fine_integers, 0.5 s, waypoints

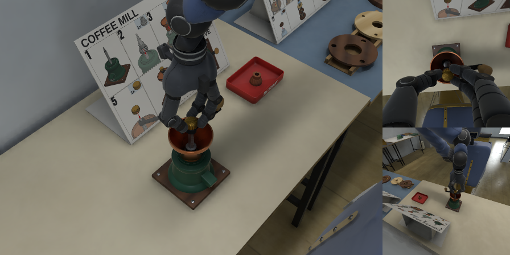R 506 32 211, 0 1 -100, -11 -99 0, 14, tips 0 -19 176, 15 16 177, -15 20 177. Camera 103 434 873, 45 -45 -77, -71 -70 0
50592,3171,21130,-31317,1745,10,1434,0,-1888,17601,1517,1628,17710,-1517,1964,17743

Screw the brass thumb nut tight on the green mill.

50486,2913,21127,-28230,13773,60,29,0,363,16528,1517,73,17050,-1517,184,17059
